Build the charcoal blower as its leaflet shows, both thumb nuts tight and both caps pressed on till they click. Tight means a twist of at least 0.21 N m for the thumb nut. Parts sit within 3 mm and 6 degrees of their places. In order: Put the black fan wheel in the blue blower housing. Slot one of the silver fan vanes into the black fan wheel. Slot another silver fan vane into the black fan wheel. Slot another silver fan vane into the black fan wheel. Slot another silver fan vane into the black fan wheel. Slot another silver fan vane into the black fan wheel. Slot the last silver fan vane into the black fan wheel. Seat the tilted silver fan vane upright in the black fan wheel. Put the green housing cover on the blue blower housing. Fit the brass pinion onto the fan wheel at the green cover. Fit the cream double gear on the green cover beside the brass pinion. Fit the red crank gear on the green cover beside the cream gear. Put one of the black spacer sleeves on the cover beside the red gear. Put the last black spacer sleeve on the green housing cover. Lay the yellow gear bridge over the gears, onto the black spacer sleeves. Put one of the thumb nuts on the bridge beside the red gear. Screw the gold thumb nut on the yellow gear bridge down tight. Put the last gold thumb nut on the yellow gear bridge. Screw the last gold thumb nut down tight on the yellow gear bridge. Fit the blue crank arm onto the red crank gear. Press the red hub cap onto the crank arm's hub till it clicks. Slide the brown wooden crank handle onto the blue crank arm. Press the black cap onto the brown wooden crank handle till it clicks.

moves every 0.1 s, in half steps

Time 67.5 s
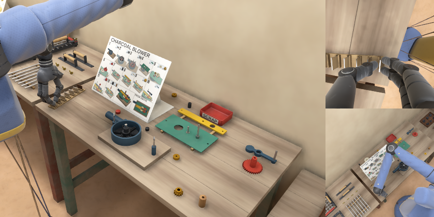C535 R375714569504600492451495413007t500484676i515514678m485514678e462578546

Ri500501500m500501500
hold
hold
R496498498504500502500
R494498497510502505500t500499500
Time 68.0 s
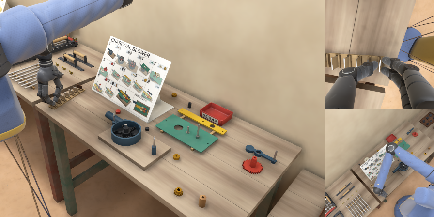C535 R375714569504600492451495413008t500485677i515515678m485514678e462579546

R497496497513502505500
R497496497511502506500
R496498498507500505500
hold
R499498499
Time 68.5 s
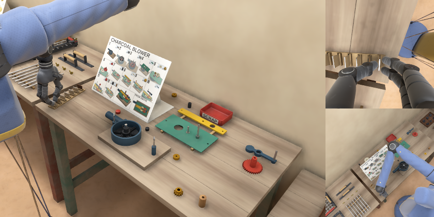C535 R375714569500600500450500413009t500484677i515515678m485514678e467580543

hold
hold
hold
Rt500505500i500494500m500495500
hold
Rt500505500i500494500m500495500
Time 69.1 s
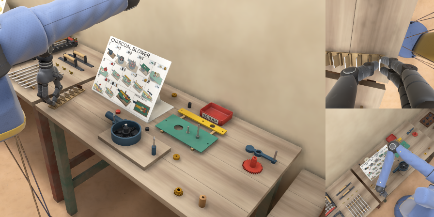C535 R375714568500600500450500413002t500487677i515511679m485512678e467579543

Ri500495500m500495500
Rt500503498i500497498m500498499
Rt500506497i500496497m500497498
Rt500509496i500495497m500496497
hold
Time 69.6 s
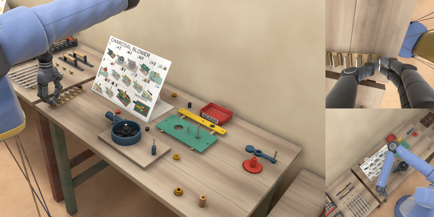C535 R375714568500600500450500413000t500489676i515510678m485510678e467579543

Ri500494498m500495498
R497488500t500507497m500494498
R499472499
R501448499
R501428499e509444486
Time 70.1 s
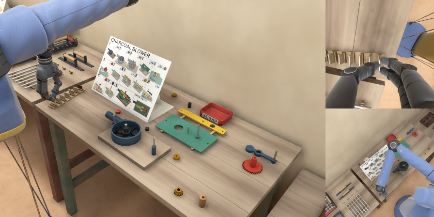C535 R375707568500600500450500413000t500489676i515510678m485510678e468576542

R509422495
R521430484
R539448472500496500500
R558464463500492500500
R571476457499492499500
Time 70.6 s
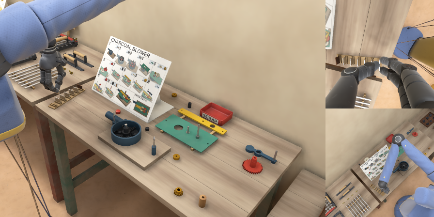C535 R385693562500600501453501412000t500489676i515510678m485510678e477563533

R577480451499492499500e567476431
R577482448499492499500e569476424
R576482450499492501500e569480418
R576482452499490501500e567482417
R576484452499490499500e563482415
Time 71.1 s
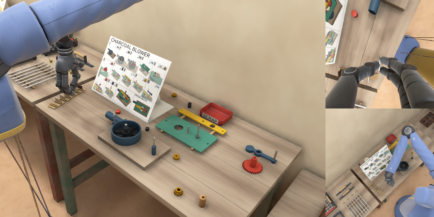C535 R406688549499600501460500408000t500489676i515510678m485510678e494556513

R576486452499492499500e558486412
R576484452499492499500e558486406
R579480453499492499500e557484399
R577484451499492499500e553488398
R579488453499492499500e547490395
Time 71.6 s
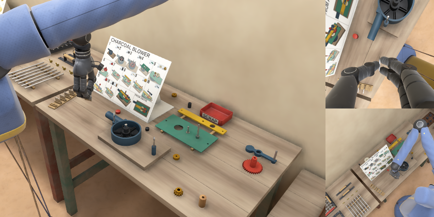C535 R428684536500600501467500405000t500489676i515510678m485510678e509552488

R579488453499492499500e544492394
R579492453499490499500e540496393
R579496453497490497500e534498398
R578502455497492497500e528504404
R580504457497494497500e525506406
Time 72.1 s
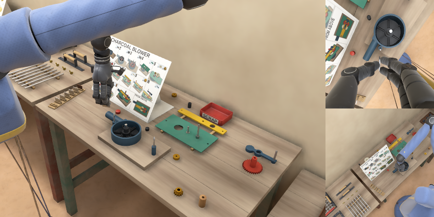C535 R450684524501600499475500403000t500489676i515510678m485510678e519551461

R580504457497492497500e521508408
R578506455496492496500e518510410
R577506457496492496500e515510413
R576510458496492496500e512512418
R567520463497494497500e510518431
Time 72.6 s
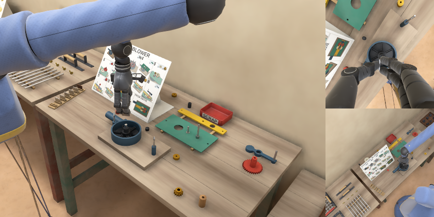C535 R471687512503600497482497402000t500489676i515510678m485510678e523553438

R554534470497494497500
R536548480
R515558492
R501556499
R497544500e507530507
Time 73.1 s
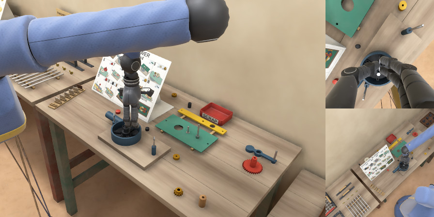C535 R478699509503600496484496401000t500489676i515510678m485510678e526562433

R496526498
hold
hold
hold
hold
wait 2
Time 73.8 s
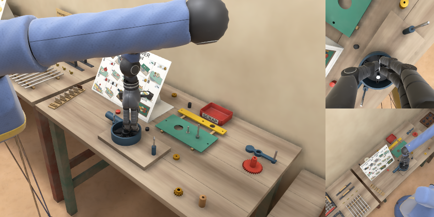C535 R478703508504600496484497401000t500489676i515510678m485510678e526564434

hold
hold
R496496501
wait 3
R499498501
R499500501
R497502503
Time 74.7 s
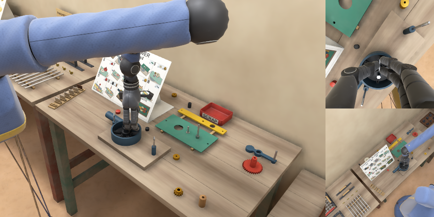C535 R478703509504600496484497401000t500489676i515510678m485510678e526564435

R497502503
R497502503
R497502500
R497502500
R497502500
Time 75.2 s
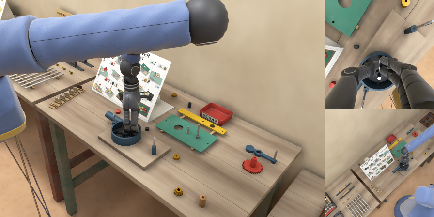C535 R478704509504600496484497401000t500489676i515510678m485510678e526565435

R497502500
R497502500
hold
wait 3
R497498500
R497500500
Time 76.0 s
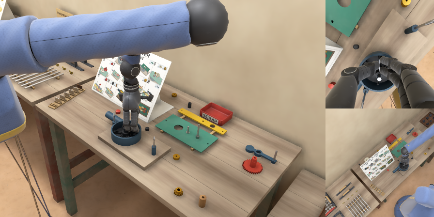C535 R478705509504600496484497401000t500489676i515510678m485510678e526566435

R497502497
hold
hold
R497498500
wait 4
R497500500
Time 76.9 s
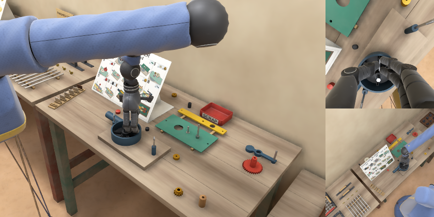C535 R478706509504600496484497401000t500489676i515510678m485510678e526566435

hold
R496500501
R497500503
R499502501
hold
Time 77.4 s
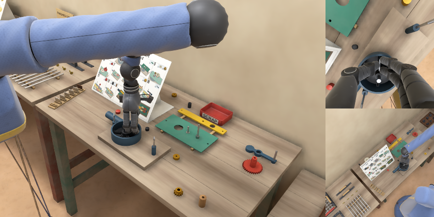C535 R478707509504600496484497401000t500489676i515509678m485510678e526567436

R497500500
R497500500
R497502500
Rt500506498i500496499
R497498500t500507497
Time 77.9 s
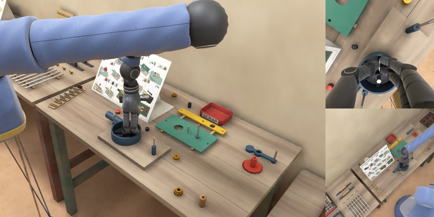C535 R477707509504600496484497401000t500489677i515509678m485510678e526568436

Rm500494497
Ri500496498
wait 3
R497496500m500494498
Rt500505498i500498499m500496498
R497494500
hold
Rm500495498
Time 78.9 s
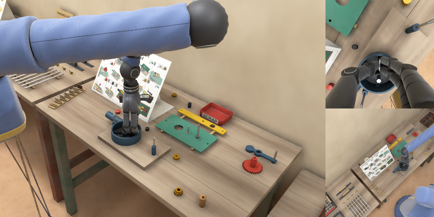C535 R477707509504600496484497401000t500489676i515510678m485510678e526567436

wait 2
Rt500502499i500498500m500498499
Rt500499500i500499500m500500501
Rt500498500i500502500m500502500
Rt500498500i500503500m500502500
hold
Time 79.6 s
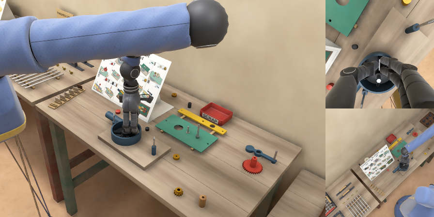C535 R477707509504600496484497401002t500486677i515511678m485512678e526567436

hold
R497498500500502500500
Ri500502500
hold
Ri500503501
Ri500503501
R497492500t500498500i500505501m500501500
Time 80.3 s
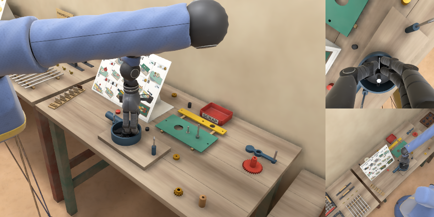C535 R477707509504600496483497401004t500486677i515512678m485513678e526567435

R497484500
R499474499t500499500
R497466500
R497462500t500499500i500499500m500501500
R496462501
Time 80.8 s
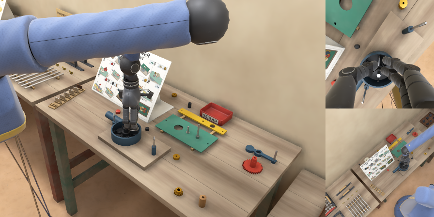C535 R477701509504600496483497401008t500484677i515516678m485514678e526563433

R499468501m500501500
R499476501m500501500
R499484501
hold
hold
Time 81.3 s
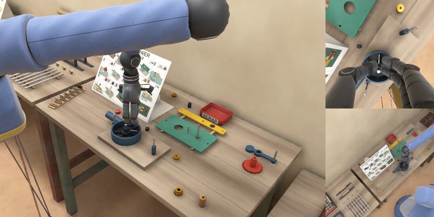C535 R478696509504600496483497401009t500483677i515515678m485515678e525560432

hold
R496478501t500501500e498486491
R493460501e495472488
R477450510
R458452522500502500500
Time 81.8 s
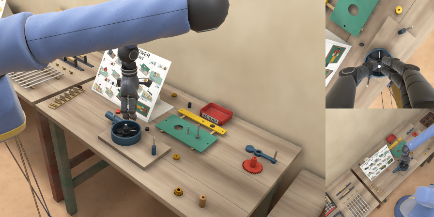C535 R476689510504600497483497401008t500484677i515515678m485515678e524555432

R440468536501506501500
R429484546501510501500e491492570
R418494550501510501500e488496587
R415496553501510501500e486500591
R413498553503510503500e482504593
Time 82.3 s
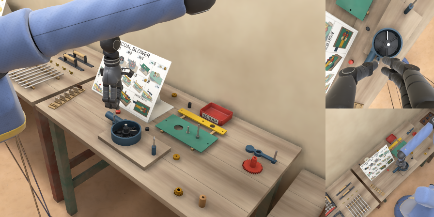C535 R456685523503600497475498403008t500484677i515515678m485515678e521552453

R410498555503510503500
R411498554503510503500
R411498554503510503500
R411498554503510503500e466506593
R411498557501510501500e462504595
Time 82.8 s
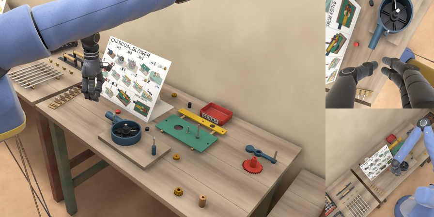C535 R433685537501600499466499406008t500484677i515515678m485515678e513553481

R411502557501510501500e458510593
R413508555501508501500e456518589
R415510558503508500500e452520590
R415514558503508500500e451524588
R415516558501508501500e445524585
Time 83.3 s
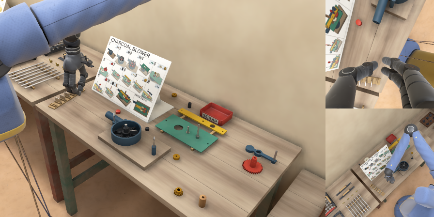C535 R410688552500600500459500409008t500484677i515515678m485515678e498556507

R417518557501508501500
R417518557501508501500
R418518556501506499500
R418518556501506499500
R420520554501508501500e436526564
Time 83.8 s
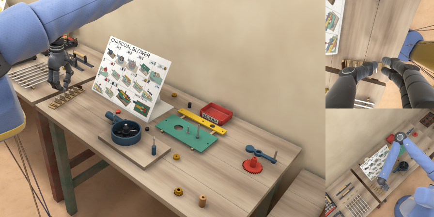C535 R389693567500600499453500412008t500484677i515515678m485515678e481563529

R427526550501508501500
R440536541
R459552526503504500500
R480560513
R493552504
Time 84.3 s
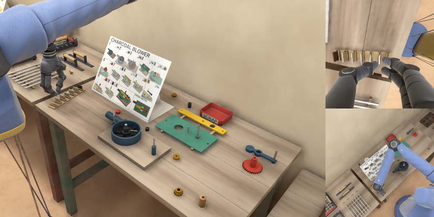C535 R378706575500600500449500414008t500484677i515515678m485515678e469573541

R499538499
R499520499
R497506500500500500500
hold
hold
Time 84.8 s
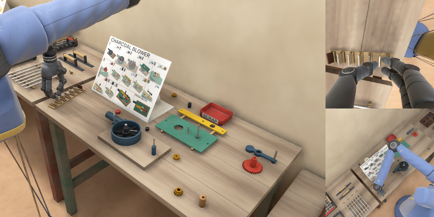C535 R378710575500600500449500414008t500484677i515515678m485515678e468577542

hold
hold
R499498499
R500498497
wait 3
R499500499
R499504499
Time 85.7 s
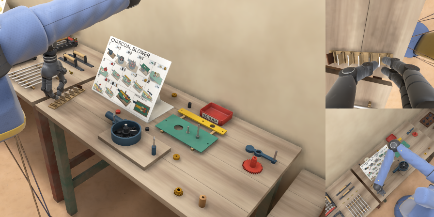C535 R378710575500600500449500414008t500484677i515515678m485515678e469577541

R499506499
R500508500
R501506499
R499506499
R497506497
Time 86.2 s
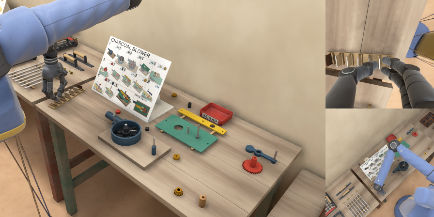C535 R379712575500600500449500414008t500484677i515515678m485515678e469579541

R496506498
R497506500
R497506500
R499504499
hold
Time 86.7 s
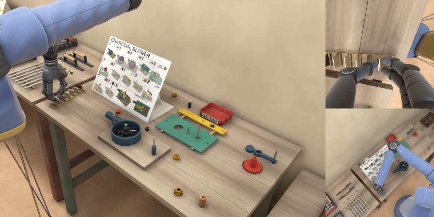C535 R379714575500600500449500414008t500484677i515515678m485515678e469580542

hold
hold
Rt500505500i500495500m500495500
hold
Rt500505500i500495500m500495500
Rt500502500i500495500m500495500
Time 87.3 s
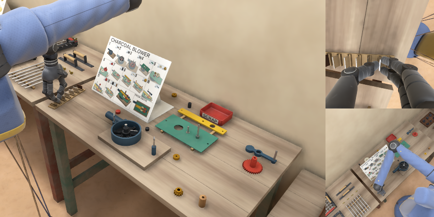C535 R379714575500600500449500414001t500488677i515511679m485511678e469580542

Rt500503499i500498499m500498499
Rt500506497i500496498m500497498
Rt500509496i500495497m500495497
Rt500508496
Rt500508497i500494498m500494498
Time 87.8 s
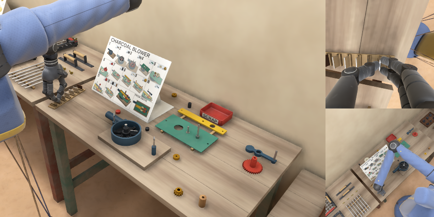C535 R379714575500600500449500414000t500489676i515510678m485511678e469580542

R497488500
R499472501e500476497
R500450500
R500430497
R509424492
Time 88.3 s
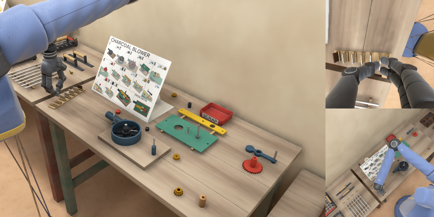C535 R379703575500600500449500414000t500489677i515510678m485511678e470573540

R522430483500502500500
R538446471500508500500
R553462457499514499500
R563474448497516500500e562478441
R568480444499516501500e567480431
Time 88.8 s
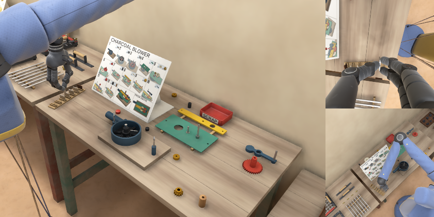C535 R392692565500600500441500419000t500489677i515510678m485511678e481563529

R571482444500516500500
R571484444499516499500
R572484442499516499500
R572484442497516500500
R573482441497516500500e564486407
